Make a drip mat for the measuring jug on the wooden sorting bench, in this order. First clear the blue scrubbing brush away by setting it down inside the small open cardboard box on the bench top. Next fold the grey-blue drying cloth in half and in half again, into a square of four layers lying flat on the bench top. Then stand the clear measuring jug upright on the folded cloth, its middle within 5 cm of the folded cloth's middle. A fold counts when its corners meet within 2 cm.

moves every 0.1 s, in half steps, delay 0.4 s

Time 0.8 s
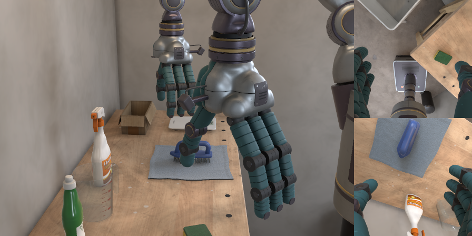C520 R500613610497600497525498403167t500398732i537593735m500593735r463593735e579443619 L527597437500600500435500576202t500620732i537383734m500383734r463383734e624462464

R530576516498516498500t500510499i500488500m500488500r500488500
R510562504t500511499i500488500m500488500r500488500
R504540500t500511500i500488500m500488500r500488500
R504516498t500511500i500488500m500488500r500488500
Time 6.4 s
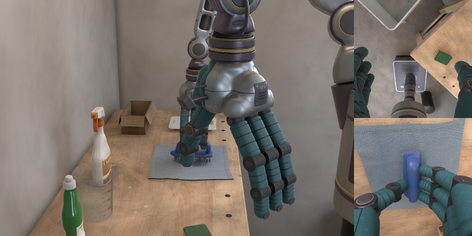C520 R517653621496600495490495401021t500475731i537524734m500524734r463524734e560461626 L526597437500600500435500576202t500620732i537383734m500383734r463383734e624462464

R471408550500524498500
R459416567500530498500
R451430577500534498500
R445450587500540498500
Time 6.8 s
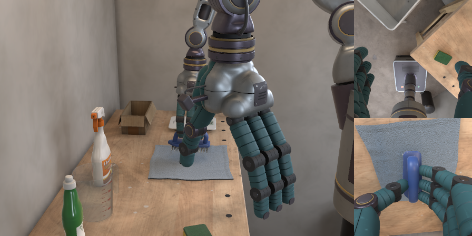C520 R514639627495600496482495402021t500475731i537524734m500524734r463524734e569453626 L527597437500600500435500576202t500620732i537383734m500383734r463383734e624462464

R442468595500544500500
R442484599502544500500
R442492599502544500500
R440496599504544502500
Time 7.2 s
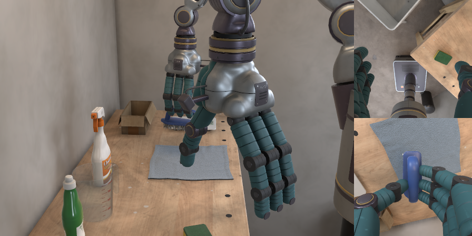C520 R504625642496600497458495409021t500475731i537524734m500524734r463524734e574449627 L527597437500600500435500576202t500620732i537383734m500383734r463383734e624462464

R440496599504544504500
R442496597504544504500
R442496599504544504500
R440496599504544504500
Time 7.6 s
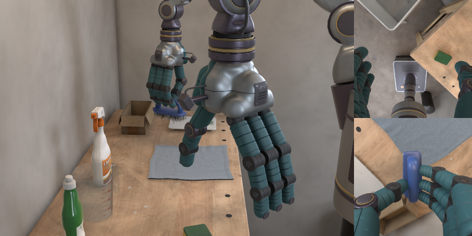C520 R490623663497600497431496428021t500475731i537524734m500524734r463524734e567458632 L526597437500600500435500576202t500620732i537383734m500383734r463383734e624461464

R440496599504544504500
R440498599504544504500
R440498599504544504500
R442498599506544506500
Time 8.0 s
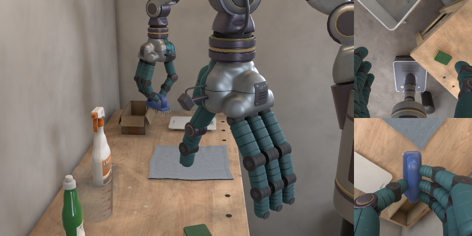C520 R477623684496600499411496454021t500475731i537524734m500524734r463524734e558470637 L527597437500600500435500576202t500620732i537383734m500383734r463383734e624461464

R442498595506542506500
R449500587506538506500
R457506571504530506500
R475514544504518506500
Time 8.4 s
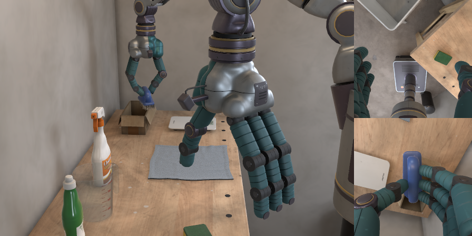C520 R464623705497600501401497485021t500475731i537524734m500524734r463524734e549488643 L526597437500600500435500576202t500620732i537383734m500383734r463383734e625461464

R490520518504508506500
R500512504
hold
hold
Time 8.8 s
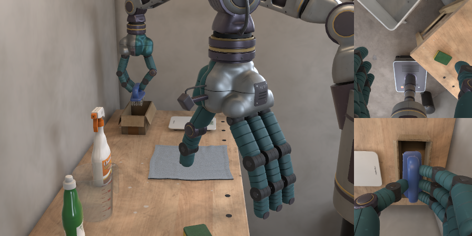C520 R455625719497600502400497508021t500475731i537524734m500524734r463524734e543509649 L526597437500600500435500576202t500620732i537383734m500383734r463383734e625461464

hold
R506504500
R508516498502498502500
R508536498
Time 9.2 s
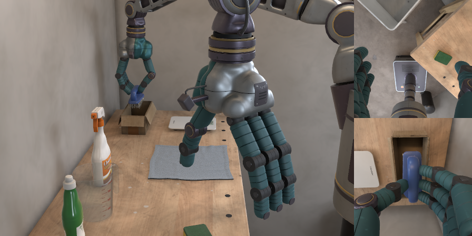C520 R454627720495600504401494509021t500475731i537524734m500524734r463524734e543508649 L527597437500600500435500576202t500620732i537383734m500383734r463383734e625461464

R506548498
R506558498
R504558500
R506550500
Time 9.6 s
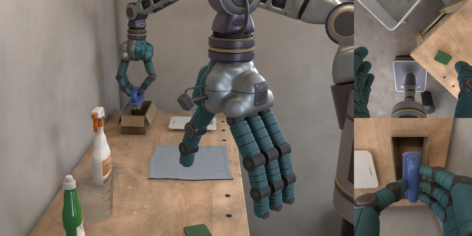C520 R455631720494600504401493508021t500475731i537524734m500524734r463524734e543508649 L526597437500600500435500576202t500620732i537383734m500383734r463383734e624461464

R504540500
R504528498
R504518498
R504514498
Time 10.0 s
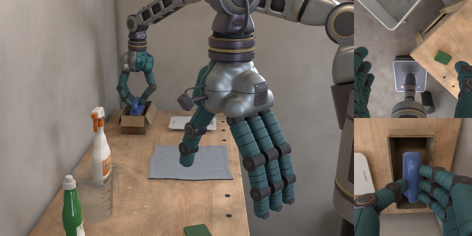C520 R455644720495600504400494508021t500475731i537524734m500524734r463524734e542516650 L526597437500600500435500576202t500620732i537383734m500383734r463383734e624461464

R502510500t500510497i500493498m500493498r500493498
R502504500t500503499i500498499m500498499r500498499
Rt500499500i500501500m500501500r500501500
Ri500502500m500502500r500502500
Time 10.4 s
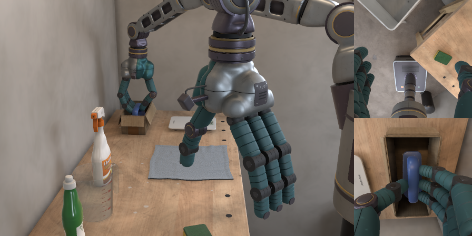C520 R455650720494600504401494508021t500475731i537524734m500524734r463524734e541520651 L527597437500600500435500576202t500620732i537383734m500383734r463383734e625461464

Rt500499500i500502500m500502500r500502500
R504494498t500498500i500503500m500502500r500502500
Ri500502500m500502500r500502500
R504496498t500498499r500501500
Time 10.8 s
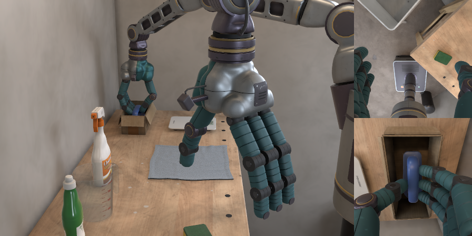C520 R455651720494600504401494508024t500473731i537526734m500526734r463526734e541521651 L526597437500600500435500576202t500620732i537383734m500383734r463383734e624461464

Rt500498500r500501500
hold
Ri500501500
hold
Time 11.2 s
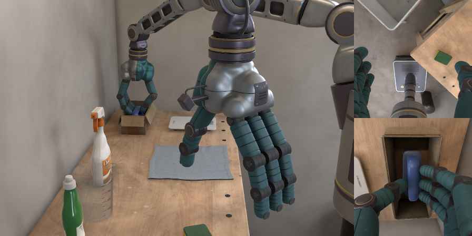C520 R455651720494600505401493508028t500472731i537528734m500528734r463528734e541520651 L527597437500600500435500576202t500620732i537383734m500383734r463383734e624461464

hold
R504488500 L502500510500504500500t500494500i500506500m500506500r500506500
R504478498 L502504524500510500500t500489500i500511500m500511500r500511500
R504468498500502500500t500499500 L499512550500522502500t500488500i500512500m500512500r500512500
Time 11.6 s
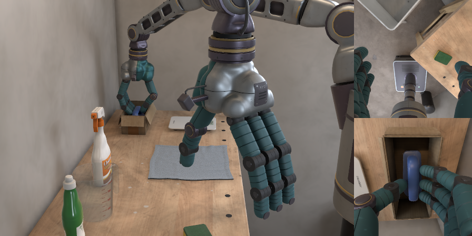C520 R455651720494600505401493508029t500471731i537528734m500528734r463528734e541520651 L527597437500600500435500576202t500620732i537383734m500383734r463383734e624461464

R504462498t500498500m500501500r500501500 L497518570500530502500t500490500i500511500m500511500r500511500
R508456498498500498500 L496524592500538502500t500493500i500511500m500511500r500511500
R510450494 L492528604500544500500t500494500i500511500m500511500r500511500
R514440488 L492530610502548500500t500494500i500511500m500511500r500511500
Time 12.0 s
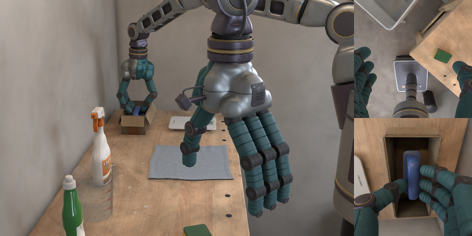C520 R455648720494600505401493508030t500471731i537528734m500528734r463528734e541518650 L526599442500600500442500581188t500610732i537394735m500394735r463394735e624461465

R522438478t500496500i500504500m500503500r500503500 L492530608502548502500t500493500i500511500m500511500r500511500
R537458461t500490500i500510500m500509500r500509500 L494530608502546502500t500492500i500511500m500511500r500511500
R553486443498500498500t500485500i500515500m500514500r500514500 L494530610502546502500t500492499i500511500m500511500r500511500
R559506435496498496500t500486500i500513500m500513500r500513500 L492530610502546502500t500491499i500512500m500512500r500512500e468524525
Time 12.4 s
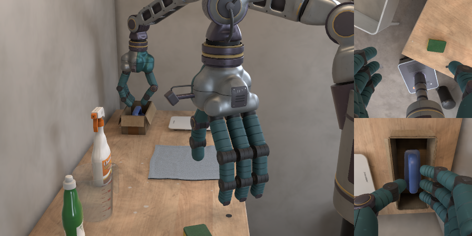C520 R456639718494600504401494508032t500469731i537528734m500529734r463529734e543509649 L523605463500600500470500595166t500602733i537407735m500407735r463407735e621461471

R557506435m500509500 L492530610502546502500t500491499i500512500m500512500r500512500
R557506435r500504500 L492530610502546504500t500490500i500512500m500512500r500512500
R559506433496500496500 L492530610502548504500t500490500i500512500m500512500r500512500
R557506433494498496500 L492530610502546504500t500489500i500512500m500512500r500512500
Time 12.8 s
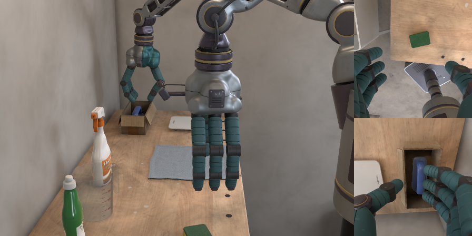C520 R465635708493600504401493508057t500457731i537542734m500541734r463541734e547492643 L521613487499600501505499600144t500592732i537420735m500420735r463420735e616464477

R557506435 L492530608502546504500t500489500i500512500m500512500r500512500
R557508435 L492530610502546504500t500488500i500512500m500512500r500512500
R557506435496500496500 L492530608502546504500t500489500i500512500m500512500r500512500
R559506435494498496500 L492530610502546504500t500489500i500512500m500512500r500512500e463546541
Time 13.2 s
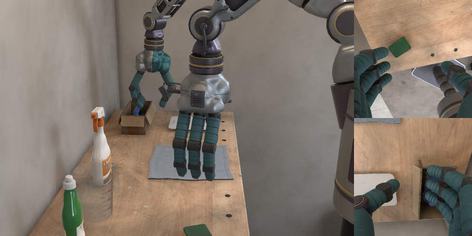C520 R477637694494600502400494507065t500452731i537545734m500545734r463545734e551479638 L518620510499600501540499592118t500582732i537435735m500435735r463435735e609469485

R557506435 L492530610502546504500t500488500i500505500m500505500r500505500e465550543
R557506435 L492530610502546504500t500488500i500505500m500505500r500505500e465550549
R557506435496498496500 L492530610502548506500t500488500i500504500m500504500r500504500e467550553
R557504435494498496500 L490530608502548506500t500488500e469552553
